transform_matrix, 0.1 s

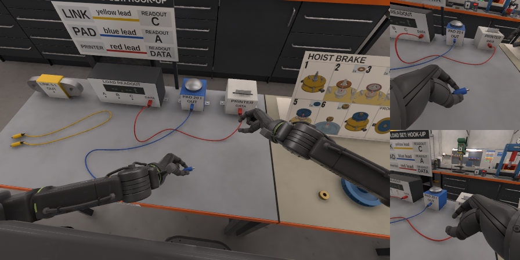R 500 -99 987, 13 62 -77, 99 1 17, 12, tips 13 22 104, 13 56 105, 5 36 62, -9 34 55, -18 32 50. L 355 67 916, 7 -69 -72, -91 -34 24, 3, tips 13 -27 104, 13 -49 105, 6 -37 56, -8 -35 50, -18 -34 45. Base. Head 7 56. Camera 124 8 1486, 56 7 -83, 12 -99 0
right matrix: -0.111 0.986 0.125 0.500 0.783 0.009 0.622 -0.099 0.612 0.167 -0.773 0.987; gripper: 0.012; thumb: 0.013 0.022 0.104; index: 0.013 0.056 0.105; middle: 0.005 0.036 0.062; ring: -0.009 0.034 0.055; little: -0.018 0.032 0.050
left matrix: 0.408 -0.910 0.073 0.355 -0.637 -0.341 -0.691 0.067 0.654 0.236 -0.719 0.916; gripper: 0.003; thumb: 0.013 -0.027 0.104; index: 0.013 -0.049 0.105; middle: 0.006 -0.037 0.056; ring: -0.008 -0.035 0.050; little: -0.018 -0.034 0.045
base: 0.000 0.000 0.000
head: 0.119 0.970

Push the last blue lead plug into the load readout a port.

right matrix: -0.111 0.986 0.125 0.500 0.783 0.009 0.621 -0.099 0.612 0.167 -0.773 0.987; middle: 0.005 0.037 0.062
left matrix: 0.581 -0.802 0.140 0.382 -0.497 -0.485 -0.719 0.094 0.644 0.348 -0.681 0.928; gripper: 0.000; thumb: 0.014 -0.037 0.102; index: 0.015 -0.041 0.102; middle: 0.006 -0.037 0.054; ring: -0.008 -0.036 0.048; little: -0.018 -0.035 0.044
